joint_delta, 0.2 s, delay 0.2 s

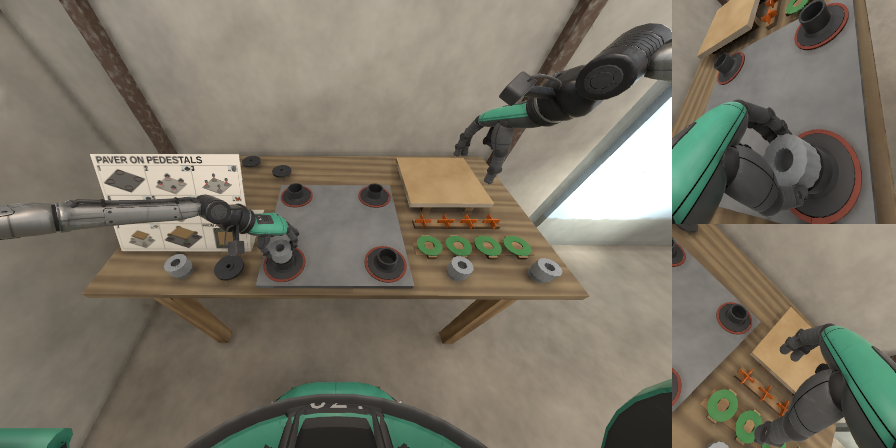R joints -24 119 26 111 95 -43 31, 511 -291 325, 0 0 -100, 98 18 0, 84, tips 15 -3 125, 24 96 126, 6 97 125, -10 40 66, -21 40 59. L joints 91 54 -118 99 102 -26 -29, 470 154 73, 0 0 -100, -48 88 0, 50, tips 16 -13 124, 24 -78 125, 6 -78 125, -10 -43 55, -22 -42 50. Torso joints 313. Base. Head 0 45. Camera 107 -1 588, 66 0 -75, 0 -100 0

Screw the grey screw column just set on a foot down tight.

R499501501499501501500500t500500500i500500500m500500500r500500499l500500500 L421478608414659358182485t502467492i498518497m500518495r500500500l501501501 B500500500
